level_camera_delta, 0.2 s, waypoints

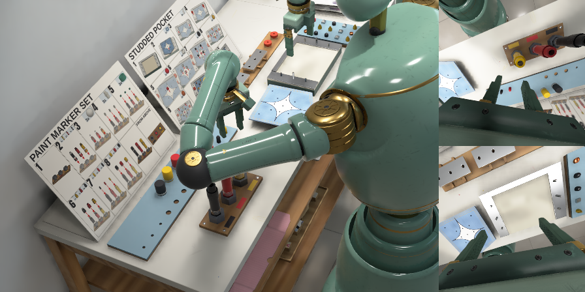R 112 1236 1710, 0 100 0, 58 0 81, 110. L -104 1199 1301, 1 100 -1, -87 0 -49, 42. Base. Camera 1379, -8 69 72, 99 11 0

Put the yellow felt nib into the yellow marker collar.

R500500500 L496500520501457500500 B500500500
